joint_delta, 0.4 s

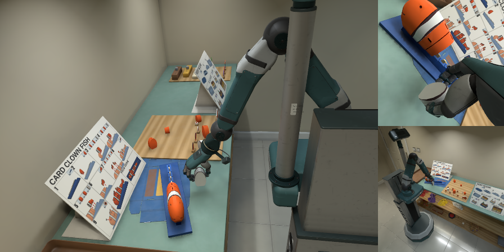R joints -86 29 128 -9 -23, 87 461 906, 23 -6 -97, -25 96 -12, 41, tips 16 18 125, 23 75 125, 6 75 125. Torso joints 673. Base. Camera -714 297 1637, 83 19 -52, 17 -98 -9

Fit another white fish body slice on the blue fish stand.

R504371450715603485t501514498i499493499m500492498 B500500500
